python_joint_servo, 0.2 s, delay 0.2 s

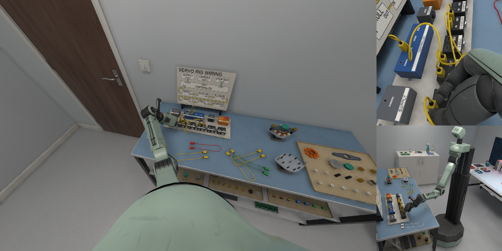R joints -14 34 73 -37 -92 143, 788 28 75, 72 -2 -69, -38 -85 -37, 3, tips 19 40 149, 21 71 151, 8 54 75, -14 52 67. Torso joints 621. Base. Head -8 50. Camera 106 -10 778, 64 -9 -76, -13 -99 0
arm.servo_j([-0.250, 0.598, 1.277, -0.642, -1.608, 2.500])
arm.gripper.move(0.003)
arm.move_thumb(0.019, 0.040, 0.149)
arm.move_index(0.021, 0.071, 0.151)
arm.move_middle(0.008, 0.054, 0.075)
arm.move_ring(-0.014, 0.052, 0.067)
torso.move(0.621)
base.move(0.000, 0.000, 0.000)
head.move(-0.133, 0.869)

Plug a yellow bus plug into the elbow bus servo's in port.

arm.servo_j([-0.270, 0.623, 1.208, -0.708, -1.617, 2.494])
arm.gripper.move(0.000)
arm.move_thumb(0.021, 0.052, 0.145)
arm.move_index(0.023, 0.058, 0.147)
arm.move_middle(0.008, 0.054, 0.076)
head.move(-0.131, 0.869)
